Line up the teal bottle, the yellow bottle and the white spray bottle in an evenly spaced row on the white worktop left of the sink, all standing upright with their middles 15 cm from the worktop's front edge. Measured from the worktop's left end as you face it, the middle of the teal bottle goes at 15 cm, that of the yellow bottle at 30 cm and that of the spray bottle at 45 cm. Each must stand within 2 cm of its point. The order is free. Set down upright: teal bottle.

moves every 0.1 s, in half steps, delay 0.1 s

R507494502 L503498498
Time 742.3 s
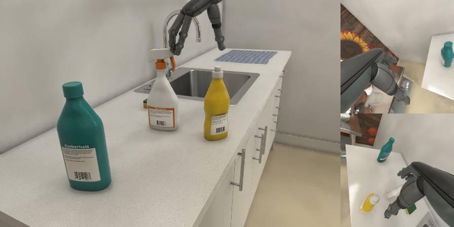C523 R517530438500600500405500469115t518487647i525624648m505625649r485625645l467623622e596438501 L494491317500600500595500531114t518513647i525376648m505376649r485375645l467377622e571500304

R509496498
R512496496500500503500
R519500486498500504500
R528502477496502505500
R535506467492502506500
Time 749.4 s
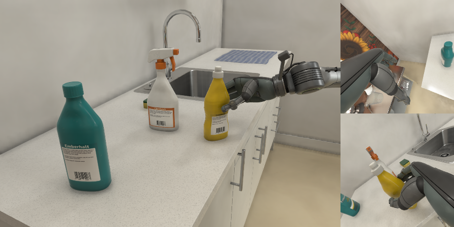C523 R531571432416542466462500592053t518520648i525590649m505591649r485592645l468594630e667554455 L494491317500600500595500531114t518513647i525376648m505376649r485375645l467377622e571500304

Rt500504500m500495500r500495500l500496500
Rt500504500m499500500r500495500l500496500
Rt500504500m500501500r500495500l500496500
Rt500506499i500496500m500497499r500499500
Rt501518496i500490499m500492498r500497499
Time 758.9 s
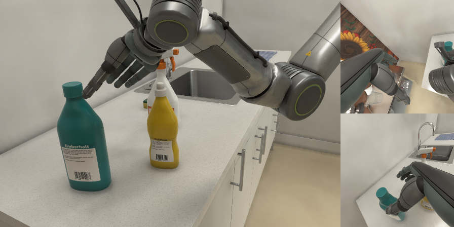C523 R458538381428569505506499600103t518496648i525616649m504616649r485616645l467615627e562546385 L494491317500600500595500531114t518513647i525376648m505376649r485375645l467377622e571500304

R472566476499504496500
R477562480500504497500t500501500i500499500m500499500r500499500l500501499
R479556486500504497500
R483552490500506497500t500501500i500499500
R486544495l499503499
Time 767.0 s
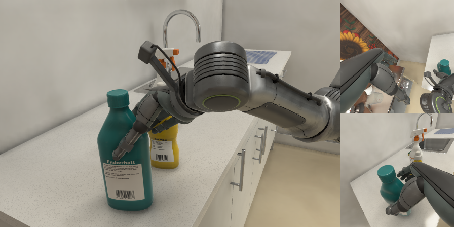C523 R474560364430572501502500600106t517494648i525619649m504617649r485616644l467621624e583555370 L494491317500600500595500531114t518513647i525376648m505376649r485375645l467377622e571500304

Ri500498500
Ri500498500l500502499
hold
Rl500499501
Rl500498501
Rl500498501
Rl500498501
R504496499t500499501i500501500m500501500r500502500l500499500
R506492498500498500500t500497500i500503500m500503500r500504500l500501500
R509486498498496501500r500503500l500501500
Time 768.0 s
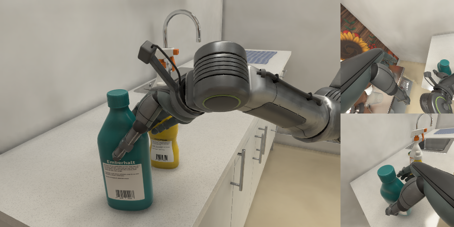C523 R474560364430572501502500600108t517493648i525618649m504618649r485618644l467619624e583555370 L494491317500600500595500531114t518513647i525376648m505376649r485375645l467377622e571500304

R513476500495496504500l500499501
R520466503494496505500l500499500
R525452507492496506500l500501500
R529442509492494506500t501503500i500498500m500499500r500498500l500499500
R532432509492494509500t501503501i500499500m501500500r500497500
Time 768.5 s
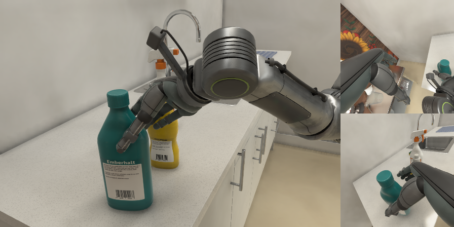C523 R477555364429570497500504600112t517491648i525621649m504621649r485621644l467618625e585556370 L494491317500600500595500531114t518513647i525376648m505376649r485375645l467377622e571500304

R534426509492496509500t501510502i500496501m500498500
R534422509492498506500t500501500i500499500m500497500l500503499
R531420512492498506500t500504501i500498501m500499500l500501500
R533422518494500505500t500509501i500495501m500498500
R536426525495502506500t500497499i500500499m500499500
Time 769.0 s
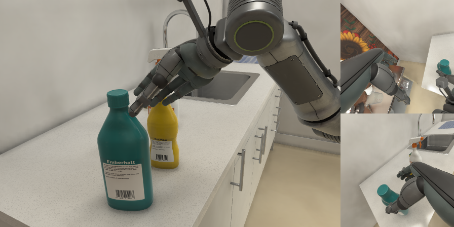C523 R483540366426567490496510599104t518497649i525618650m505618649r485618644l467620624e586556369 L495491317500600500595500531114t518513647i525376648m505376649r485375645l467377622e571500304

R544434532498506507500
R550446540500508507500
R553464551503510508500
R551482562503512508500
R545500567506514508500
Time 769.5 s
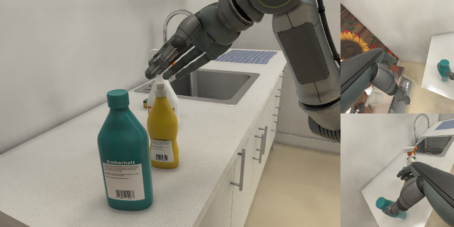C523 R491527373423563492499512599106t518494648i525617649m505617649r485618644l467618625e585556370 L494491317500600500595500531114t518513647i525376648m505376649r485375645l467377622e571500304

R541512569506514508500
R539522566505512506500
R540528567505510506500
R539534569505510506500
R537538570505508506500
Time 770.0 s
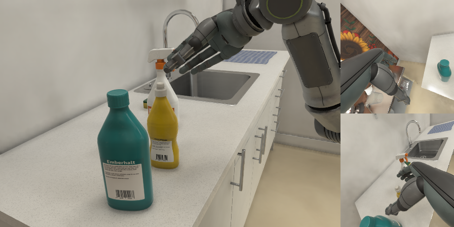C523 R499530388419559500507509599106t518494648i525618649m505617649r485618644l467618625e593562377 L494491317500600500595500531114t518513647i525376648m505376649r485375645l467377622e571500304

R534540569505508506500
R533540571504506505500
R529542569504508505500
R526542568504508505500
R523544568504508505500
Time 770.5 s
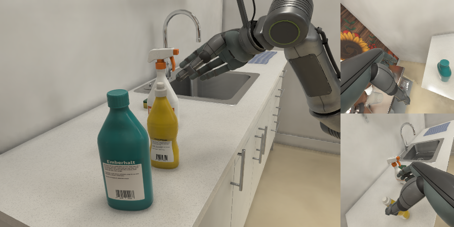C523 R505538404417555506512507599106t518494648i525618649m505617649r485618644l467618625e604568392 L494490317500600500595500531114t518513647i525376648m505376649r485375645l467377622e571500304

R521544569506508505500
R517544570505508504500
R514544569505508504500
R509544568505508504500
R506546568505510504500
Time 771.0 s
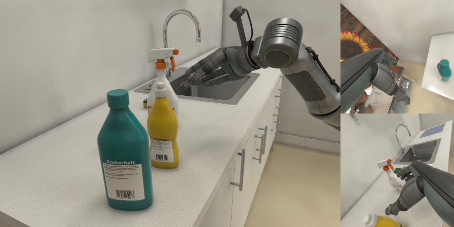C523 R509548419416552512517504598106t518494648i525618649m505617649r485618644l467618625e614571408 L495490317500600500595500531114t518513647i525376648m505376649r485375645l467377622e571500304

R500548567506510505500
R493548568506510505500
R486550565506508505500
R479548563504508505500
R471548559504508505500
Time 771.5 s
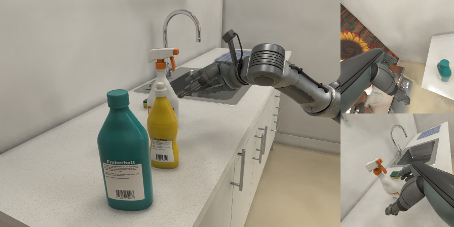C523 R507558433415548520523501597106t518494648i525618649m505617649r485618644l467618625e618570424 L494491317500600500595500531114t518513647i525376648m505376649r485375645l467377622e571500304

R464546552504506505500t500501500i500498500m500499500r500498500
R460544547504506505500l500499501
R457542539t500502500i500497500m500499500r500498500l500499500
R457538532501504504500r500497500l500497501
R456534525t500508501i500495501m500498500r500496500l500497501
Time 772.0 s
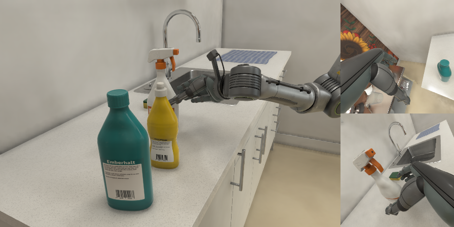C523 R499568445414545525528499596103t518495648i525615649m505617649r485616644l467616626e615567433 L494491317500600500595500531114t518513647i525376648m505376649r485375645l467377622e571500304

R463528517500502503500t500502500i500498500m500499500r500498500
R468522514t500504500i500497500m500496500r500497500l499501500
R476518511m500495500
R480514510501500502500m500495500
R486510508t500506500i500496500m500499500r500499500
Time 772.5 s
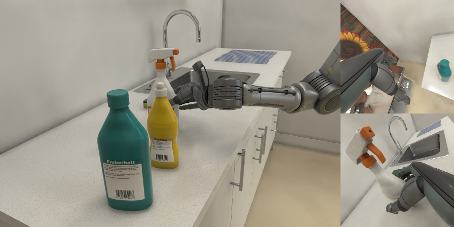C523 R491575449414543526529500596093t518501648i525610649m505612649r485612644l467611628e609565435 L494491317500600500595500531114t518513647i525376648m505376649r485375645l467377622e571500304

R491506504t500511501i500494501m500499500
Rt500499500i500501500
R500500500i500503500
hold
hold
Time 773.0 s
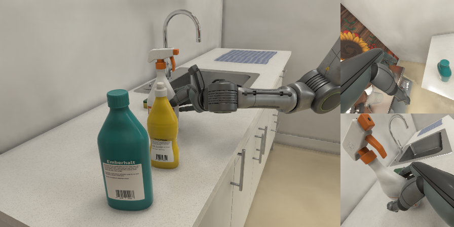C523 R488577450413542526529500596088t518504648i525609649m505610649r485611644l467612628e607565436 L494491317500600500595500531114t518513647i525376648m505376649r485375645l467377622e571500304

hold
Rt500502500i500497500m500497500r500496500l500497501
Rt500504500i500496500m500495500r500494500l500496502
Ri500496500m500495500r500494500l500495502
Rt500504500i500496500m500495500r500494500l500495501
Rt500504500i500496500m500495500r500495500l500495500
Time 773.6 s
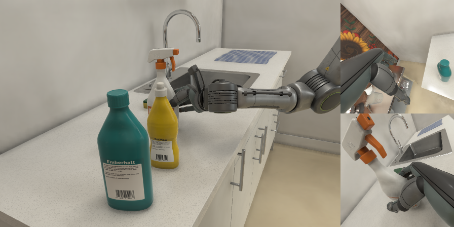C523 R488577451413542526529500596082t518506648i525605649m505605649r485604644l467606630e607565436 L494491317500600500595500531114t518513647i525376648m505376649r485375645l467377622e571500304

Rt500504500i500496500m500495500r500495500
Rt500504500i500496500m500495500r500495500l500497500
Rt500504500i500496500m500495500r500495500l500495500
Rt500504500i500496500m500495500r500495500l500495500
Rt500504500i500495500m500495500r500495500l500496500
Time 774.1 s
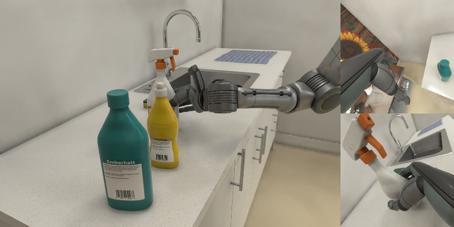C523 R488577451413542526529500596069t518512648i525599649m505597649r485596644l467598630e607565436 L494491317500600500595500531114t518513647i525376648m505376649r485375645l467377622e571500304

Rt500504500i500495500m500495500r500495500l500496500
Rt500504500i500495500m500499500r500500501l500495500
Rt500504500i500495500m500501500r500501500l500496500
Rt500505500i500495500l500495500
Rt500505500i500499500l500495500
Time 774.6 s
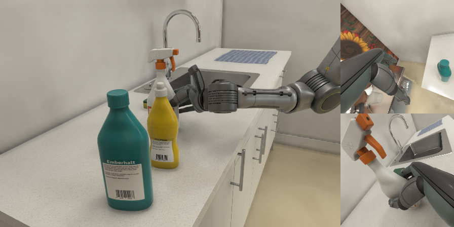C523 R488577451413542526529500596058t518518648i525592649m505594649r485594645l467591630e607565436 L494491317500600500595500531114t518513647i525376648m505376649r485375645l467377622e571500304

Rt500505500l500495500
Rt499500500i500499500m500499500l500500499
Rt500511498i500491499m500496499r500499500l500502500
Rt502524494i500485497m500493498r500497500
Rt503533491i499480496m500491498r500496500
Rr500496500l500498500
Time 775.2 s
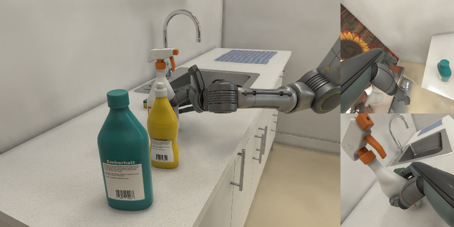C523 R488577450413542526529500596051t518523648i525591649m505592649r485593644l467589630e607565436 L494491317500600500595500531114t518513647i525376648m505376649r485375645l467377622e571500304

Rt503532491i499479495m500490498r500496500
Rr500496499
Rr500495499l500498500
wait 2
R503492498
R503486498
R506478495
R510468490
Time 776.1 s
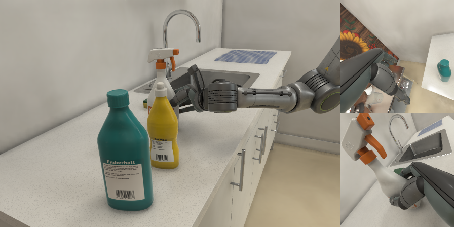C523 R488577451414543526529500596050t518523648i524590649m504591649r485591644l467588630e607565436 L494491317500600500595500531114t518513647i525376648m505376649r485375645l467377622e571500304

R517462482
R527462473500498503500
R537464463
R544470452498496501500
R549478449500496500500
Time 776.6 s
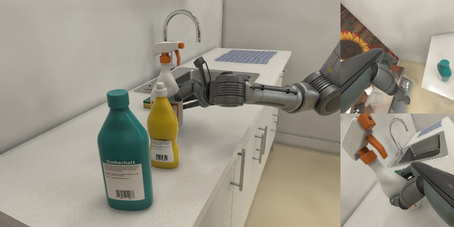C523 R493571446413542525528500596050t517523648i524590649m504591649r485591644l467588630e609566434 L494491317500600500595500531114t518513647i525376648m505376649r485375645l467377622e571500304

R550488450500494500500
R545494454
R542496456501496502500
R537500460501496502500
R534502462
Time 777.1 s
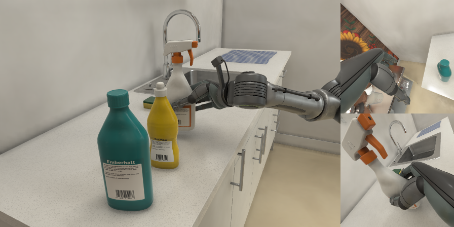C523 R502570436412543523525500597050t517523648i524590649m504591649r485591644l467588630e619570425 L494491317500600500595500531114t518513647i525376648m505376649r485375645l467377622e571500304

R531506467500496500500
R529508471
R522508479
R518508484
R512506489
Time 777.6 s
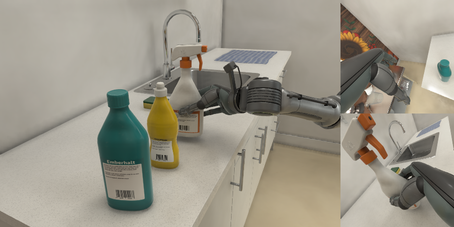C523 R507572431412543521523500597050t517523648i524590649m504591649r485591644l467588630e626572417 L494491317500600500595500531114t518513647i525376648m505376649r485375645l467377622e571500304

R510504493
hold
hold
hold
R504498499
R506504498
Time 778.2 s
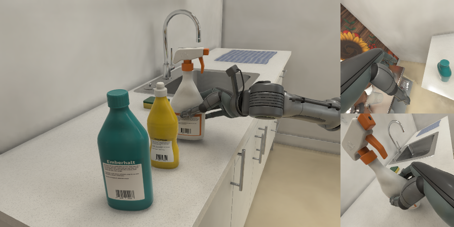C523 R508574430412543521523500597050t517523648i524590649m504591649r485591644l467588630e628572415 L494491317500600500595500531114t518513647i525376648m505376649r485375645l467377622e571500304

R504508499
R504508499
R503506498
R503504498
R503502498
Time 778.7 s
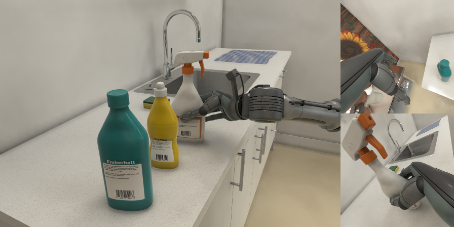C523 R508576430412542521523500597050t517523648i524590649m504591649r485591644l467588630e629572415 L494491317500600500595500531114t518513647i525376648m505376649r485375645l467377622e571500304

R504500499
hold
hold
hold
R503500498t502517497i500490499m500496500r500498500
Rt499500500i499500500m500499500r499500500l500501500
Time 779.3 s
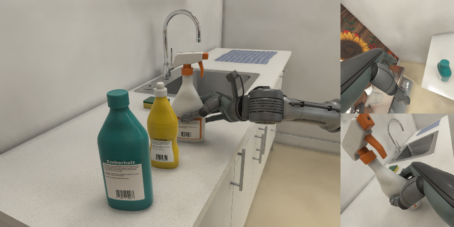C523 R508577430412542521523500597050t518523648i524590649m504591649r485591644l467587630e629572415 L494491317500600500595500531114t518513647i525376648m505376649r485375645l467377622e571500304

Rt500499500i500501500m500501500r500501500
Rr500501500
Rt500500499i500501500m500501500r500501500l500502500
Rm500501500r500502500
Rt500496500i500505500m500505500r500505500l500505500
Rt500490500i500508500m500508500r500508500l501508500
Rt500488500i501510500m500510500r501510500l500513500
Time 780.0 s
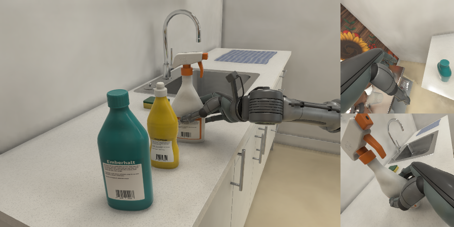C523 R508577430412543521523500597057t518519647i524594649m504594649r484594645l467591630e629572415 L494491317500600500595500531114t518513647i525376648m505376649r485375645l467377622e571500304

Rt500489500i501510500m500511500r501511500l501511500
Rt500490500i501511500m500511500r500511500l500509499
Rt500492500i500508500m500509500r500508500l500506499
Ri500504500m500504500r500504500l500506498
Ri499500500m501500500r500501500l500504498
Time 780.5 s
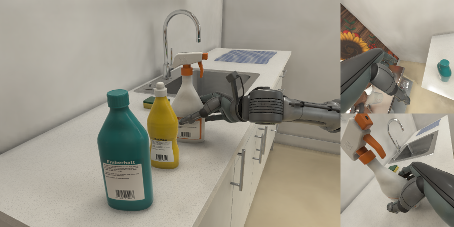C523 R508577430412543521523500597091t518503648i525610649m504611649r485611645l467608629e629572415 L494491317500600500595500531114t518513647i525376648m505376649r485375645l467377622e571500304

Ri500499500
hold
Rm500499500
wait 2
R506494498i500501500l499505498
R513492498m500501500
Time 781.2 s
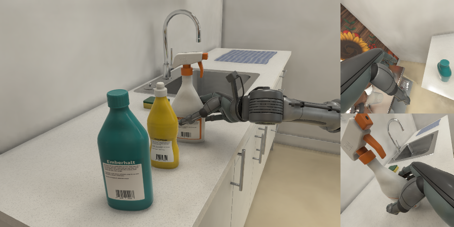C523 R508577430412543521523500597093t518500647i525610649m505611649r485612645l468608629e629572415 L494491317500600500595500531114t518513647i525376648m505376649r485375645l467377622e571500304

R521488494t500499501i500502500m500502500r500501500l499506498
R530486493500498500500t500500501i500501500m500501500l499504499
R540482490t500497500i500503500m500503500r500504500l499506498
R550478490500496500500t500498500i500502500m500502500r500502500l499503499
R563472491501494502500t500495500i500505500m500505500r500505500l499504498
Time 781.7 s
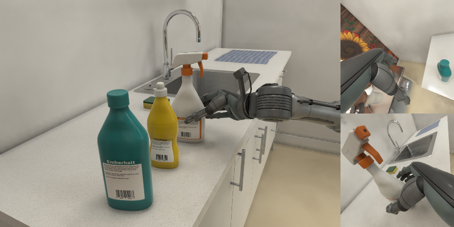C523 R513575429412543520522500598098t518498648i525614649m505614649r485614645l467615627e633572414 L494491317500600500595500531114t518513647i525376648m505376649r485375645l467377622e571500304

R572468493501492502500t500498500i500501500m500501500r500501500l500501499
R580466498500490500500t500496500i500504500m500504500r500504500l500503498
R583466501500486500500t500498500i500502500m500502500r500502500l500502499
R582466504500484500500t500495500i500505500m500506500r500505500l500502499
R582470506500482500500t500498500i500501500m500502500r500502500l500499501
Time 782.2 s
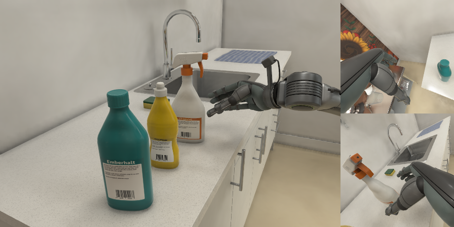C523 R528569428411543514515500599108t517493648i525619649m505618649r485619645l467619624e649571411 L495491317500600500595500531114t518513647i525376648m505376649r485375645l467377622e571500304

R578474507500480500500t500496499i500503499m500504500r500504500l500502499
R572478509500480500500t501499500i500501500m500502500r500502500l500503499
R563480511500480500500t501498499i500503499m500503500r500503500l500504498
R554482512500482500500t501500500i500500501m500501500r500501500l499503499
R546484511500484500500t500498500i500501500m500502500r500502500l500502499
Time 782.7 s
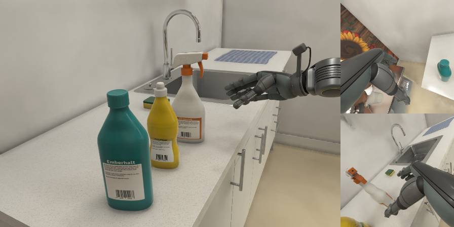C523 R542564429410544501502500600115t518489647i525623649m505623649r485624645l467622623e670566414 L495490317500600500595500531114t518513647i525376648m505376649r485375645l467377622e571500304

R537488510500484500500i500501500m500501500
R532490506500486500500
R526492505500488500500
R522492503
R517496502500494500500
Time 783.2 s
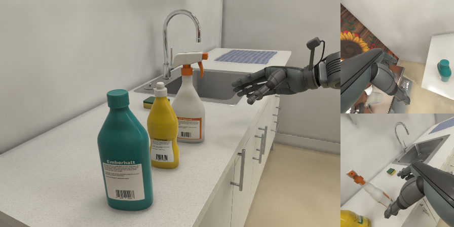C523 R549562431411544492491500600115t518487647i525623649m505624649r485625645l467623622e681560422 L494491317500600500595500531114t518513647i525376648m505376649r485375645l467377622e571500304

hold
R506498501
hold
hold
hold
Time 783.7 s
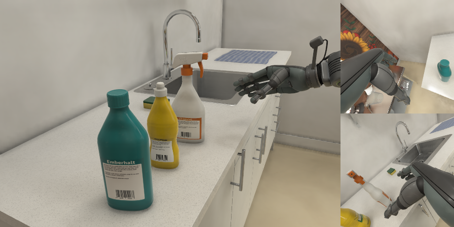C523 R551562431411544490489500599115t518487647i525623649m505624649r485625645l467623622e683558425 L494491317500600500595500531114t518513647i525376648m505376649r485375645l467377622e571500304

hold
hold
hold
hold
hold
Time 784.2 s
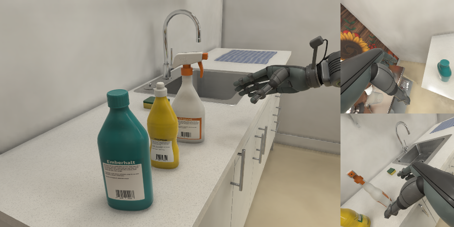C523 R551562432411544490489500599115t518487647i525623649m505624649r485625645l467623622e683558425 L494491317500600500595500531114t518513647i525376648m505376649r485375645l467377622e571500304

hold
hold
hold
hold
hold
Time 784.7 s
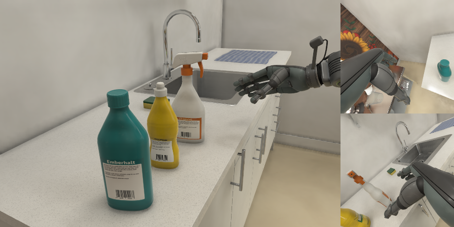C523 R551562432411544490489500599115t518487647i525623649m505624649r485625645l467623622e683558425 L494491317500600500595500531114t518513647i525376648m505376649r485375645l467377622e571500304

done
